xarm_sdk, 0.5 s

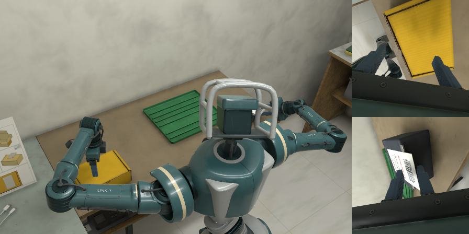R 388 -591 84, 78 28 -56, -53 -19 -83, 26. L 427 305 162, 0 0 -100, 87 -48 0, 90. Base. Camera -516 621 1274, 60 -44 -66, -55 -83 5
right.set_servo_cartesian([388.3, -590.5, 83.9, -124.0, 0.2, -70.2])
right.set_gripper_position(204)
left.set_servo_cartesian([426.7, 304.7, 161.8, -180.0, 0.2, 61.0])
left.set_gripper_position(696)
base.move(0.0, 0.0, 0.0)

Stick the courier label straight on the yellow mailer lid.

right.set_servo_cartesian([392.0, -588.2, 92.4, -124.0, 0.1, -70.4])
right.set_gripper_position(74)
left.set_servo_cartesian([426.6, 304.8, 161.8, -180.0, 0.2, 61.0])
